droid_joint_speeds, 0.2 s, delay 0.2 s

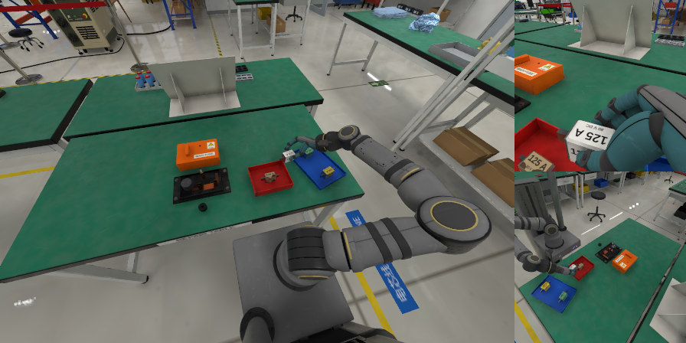R joints 106 63 86 113 -10 49 -19, 413 -90 114, -12 69 -71, 98 18 0, 22, tips 13 21 104, 19 55 105, 3 56 105. Torso joints 461. Base. Head -14 54. Camera 10 140 623, 57 -14 -81, -24 -97 0

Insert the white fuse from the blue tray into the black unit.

[-0.21, -0.43, 0.30, 0.64, 0.23, -0.96, 0.48, 0.91, 0.000, 0.000, 0.000, 0.000, 0.000, 0.000, 0.000, 0.000, 0.000, 0.000, 0.000, 0.000, 0.00, 0.00, 0.00]
